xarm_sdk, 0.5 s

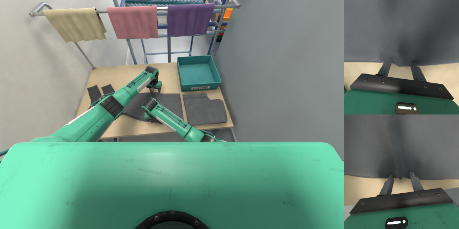R 460 114 16, 0 -4 -100, 8 -100 4, 47. L 717 136 18, 0 1 -100, 16 99 1, 55. Base. Head 0 62. Camera 119 1 766, 47 0 -88, 0 -100 0
right.set_servo_cartesian([460.0, 114.4, 16.2, 177.9, 0.0, 4.8])
right.set_gripper_position(364)
left.set_servo_cartesian([716.5, 135.8, 18.2, 179.5, 0.0, 170.8])
left.set_gripper_position(423)
base.move(0.0, 0.0, 0.0)
head.move(0.0, 62.0)

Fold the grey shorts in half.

right.set_servo_cartesian([460.2, 108.7, 14.2, 177.3, 0.1, 4.8])
right.set_gripper_position(325)
left.set_servo_cartesian([715.5, 129.7, 16.4, 179.8, -0.1, 170.8])
left.set_gripper_position(334)
base.move(-0.1, -0.1, 0.0)
head.move(-0.1, 62.0)
